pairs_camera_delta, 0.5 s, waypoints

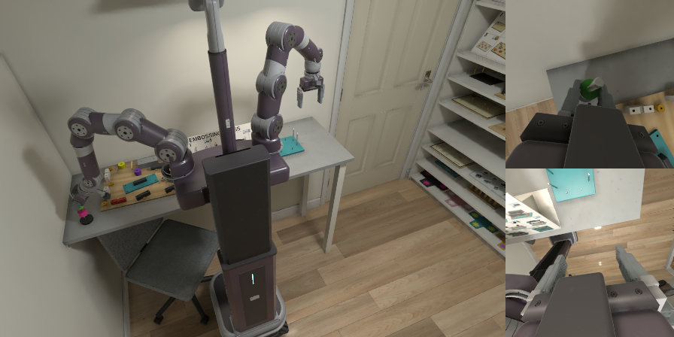R 268 -310 1436, 5 76 65, 94 -26 22, 94. L -792 162 1389, -60 56 57, 11 -65 75, 34. Base. Camera 1094, -5 -76 -65

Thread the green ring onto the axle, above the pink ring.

R: position x=+0 y=+0 z=+0 rotation rx=+0.0 ry=+0.0 rz=+0.1 | L: position x=+1 y=+9 z=+8 grip=-34 | base forward=+0 left=+0 turn_left=+0.0
